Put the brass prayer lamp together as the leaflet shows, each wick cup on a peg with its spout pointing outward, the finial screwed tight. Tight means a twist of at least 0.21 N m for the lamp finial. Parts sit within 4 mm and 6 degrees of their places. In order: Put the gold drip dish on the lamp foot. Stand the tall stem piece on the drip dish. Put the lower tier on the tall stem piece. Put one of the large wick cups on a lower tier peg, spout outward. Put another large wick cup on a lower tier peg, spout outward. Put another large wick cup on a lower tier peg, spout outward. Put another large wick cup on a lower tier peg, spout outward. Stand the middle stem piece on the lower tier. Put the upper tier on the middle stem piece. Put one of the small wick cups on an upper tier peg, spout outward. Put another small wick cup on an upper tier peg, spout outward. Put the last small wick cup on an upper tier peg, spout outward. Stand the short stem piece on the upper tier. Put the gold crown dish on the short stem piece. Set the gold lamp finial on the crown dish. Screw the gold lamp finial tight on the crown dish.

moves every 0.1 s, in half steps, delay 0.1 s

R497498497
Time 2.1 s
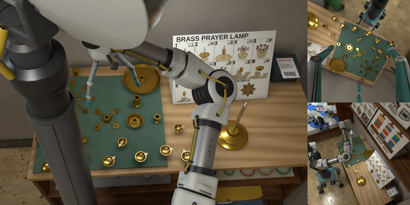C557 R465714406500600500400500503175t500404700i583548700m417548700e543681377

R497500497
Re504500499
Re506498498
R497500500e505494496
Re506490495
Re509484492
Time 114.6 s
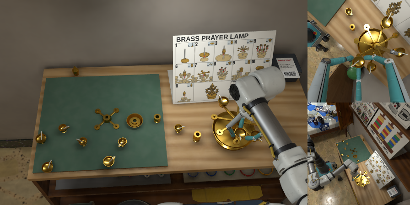C557 R580752383500600500594500533039t500474700i522513700m477513700e587679291

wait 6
R496496498
hold
hold
R496508495
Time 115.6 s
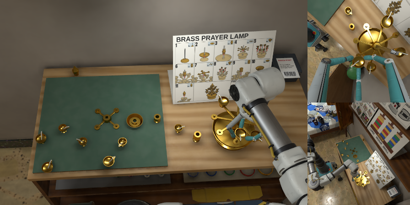C557 R580752384500600500594500533039t500474700i522513700m477513700e587679291

R496520495
R496532495498500501500
R497536497
R499534498
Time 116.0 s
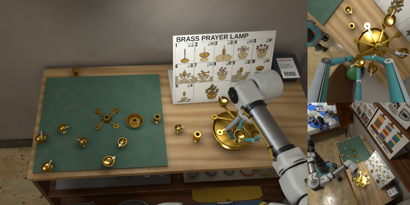C557 R580756383500600500594500533039t500474700i522513700m477513700e587679291

R497528497
R497520497
R497514497
R499508498
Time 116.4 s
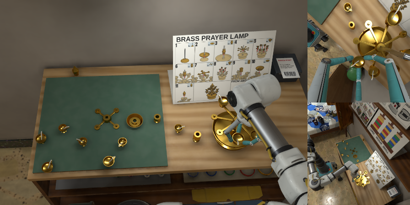C557 R580761383500600499594501533039t500474700i522513700m477513700e587680291

hold
hold
hold
hold
Rt500496500i504502500m496502500
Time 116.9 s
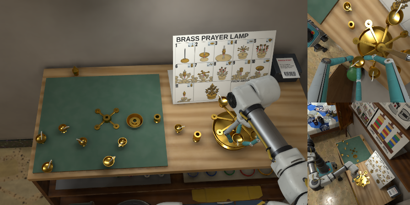C557 R580762383500600499594501533039t500474700i522513700m477513700e587680292

R496496498t500493500i506504500m494504500
Rm495503500
hold
hold
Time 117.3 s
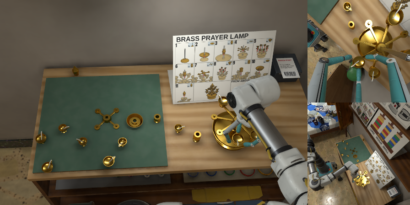C557 R580762383500600499594501533052t500467700i528517700m472516700e587680292

hold
R497480497
R496462498
R480444498
R459436500
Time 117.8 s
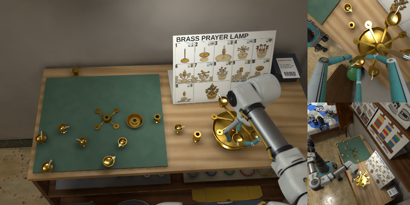C557 R579759383500600500594501533053t500467700i528517700m472516700e587679291

R422444502500496500500
R390460504500492500500
R364480504500482500500
R354496505500474500500
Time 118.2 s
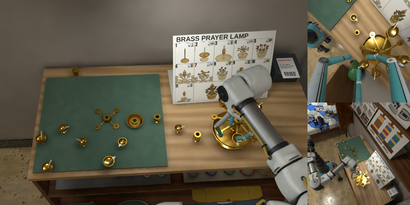C557 R568751384500600500594500535053t500467700i528517700m472516700e587680293

R352508505500468500500
R349516504500462500500i501500500
R349522504500460500500e487530573
R349524504498458501500e482528579
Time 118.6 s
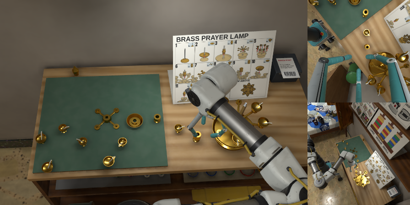C557 R545752385500600500586500551053t500467700i528517700m472516700e585684301

R352524505498458501500
R352522505500456500500
R352522505500456500500
R350522506501458502500
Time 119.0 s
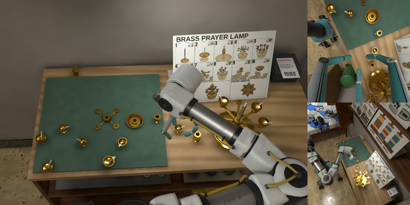C557 R521757386501600499572500570053t500467700i529517700m472516700e582689315

R350524506501458502500
R350524506501458502500
R350524503500458500500
R350524503500458500500e423540601
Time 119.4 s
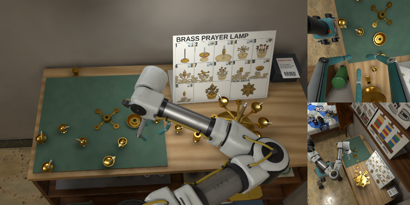C557 R498761387501600500554500584053t500467700i529517700m472516700e573696332

R350524503500458500500
R352522505501458502500
R352522505501456502500
R352522505501458502500
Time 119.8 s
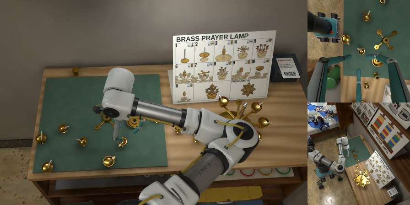C557 R475765388501600500533500594053t500467700i529517700m472516700e559703349

R352524505500456500500
R352524505500458500500
R350524503500460500500e378522566
R350524503501464502500e377516558
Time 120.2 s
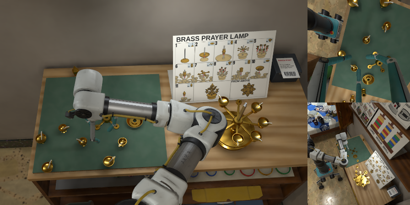C557 R449769389501600499507501600053t500467700i529517700m472516700e535709366

R350522503501470502500
R352524505501478502500
R352522505501486502500
R352524505
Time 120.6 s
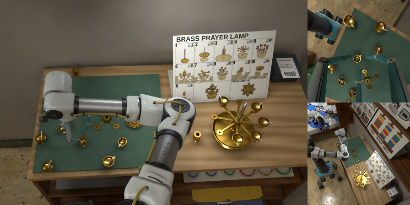C557 R428773390501600499494501600053t500467700i529517700m472516700e520711372

R356522504
R362522504
R382518503
R406514502e413500501
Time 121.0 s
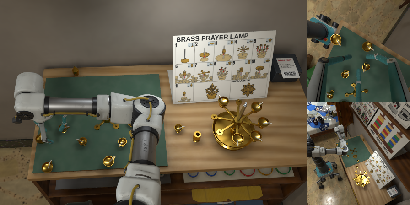C557 R406777391501600499492501600053t500467700i529517700m472516700e498713376

R433510500e443498500
R456506500
R474506500
R489506499
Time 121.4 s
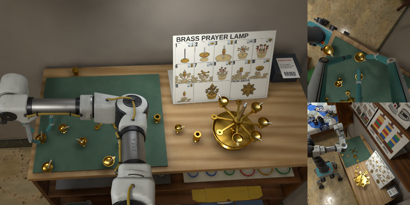C557 R395779392501600500492501600053t500467700i529517700m472516700e486713376

R496506498
hold
hold
hold
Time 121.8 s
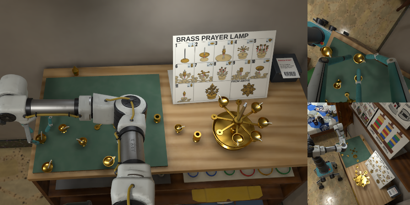C557 R394780392500600500492500600053t500467700i529517700m472516700e485714376

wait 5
R499512498
R500524500
R500540500
R500544500t500503500i497498500m503498500
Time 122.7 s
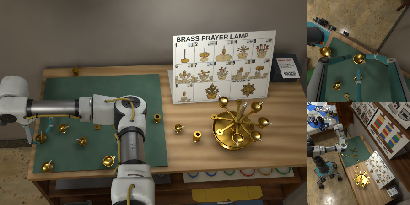C557 R395782392500600500492500600053t500467700i529517700m472516700e485715375

R499538498t500506500i495497500m505497500
R497526497i495497500
R497514497t500502499i497499499m502499499
Rt500508498i490494497m510494497
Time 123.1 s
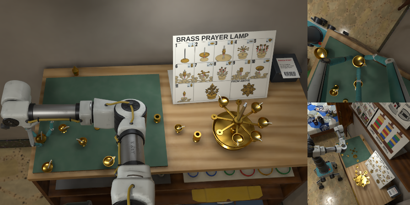C557 R395788392500600500492500600042t500473700i524514700m476514700e485718374

Rt500502500i498499500m501499500
Rt500505499i493496498m506496498
Rt500511497i485492496m514492496
R499498498t500513496i483490494m517491494
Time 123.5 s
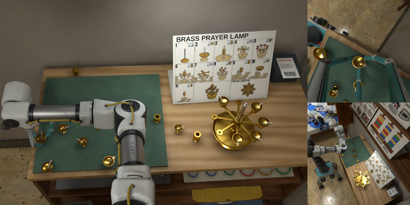C557 R395789392500600500492500600036t500475699i521512699m479512699e485718374

R499494498t500510497i487492496m514493496
R499486498t500507498i490494497m511495497
R499472498t500505499i491495498m509495498
R499462498i492495498m508495498
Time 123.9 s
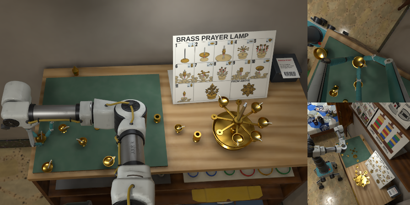C557 R395788392500600500492500600035t500476698i521512699m479512698e485718374

R499456498t500504499i492496498m507495498
R499460498i493496498m507496498
R499472498
hold
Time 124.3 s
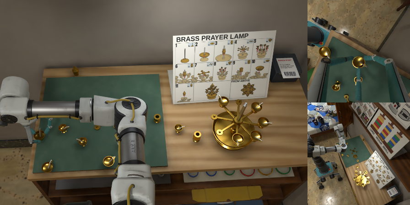C557 R395782392500600500492500600036t500475698i521512699m479512699e485716375

hold
R497496497i492496498
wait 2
R514494501
R535492505
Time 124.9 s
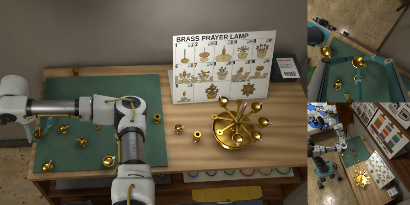C557 R395781392500600500492500600036t500475698i521512699m479512699e485715375

R571486512e572490503
R604480516e599486502
R627474520500502500500e621482497
R639472521500504500500
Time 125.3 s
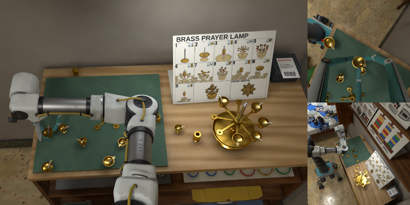C557 R406779394500600500492500600036t500475698i521512699m479512699e493714376

R643470523499506498500
R643472523499508498500
R644470525499508498500
R644472522499508498500
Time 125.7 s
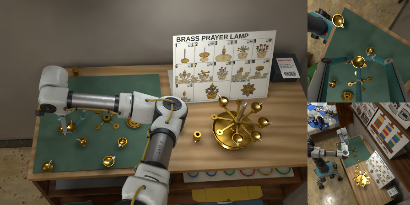C557 R428775398500600500495500600036t500476698i521512699m479512699e514711374

R645470524500508500500e621472456
R644472522499508498500e616470452
R644470525500508500500e614466446
R643472523499510498500
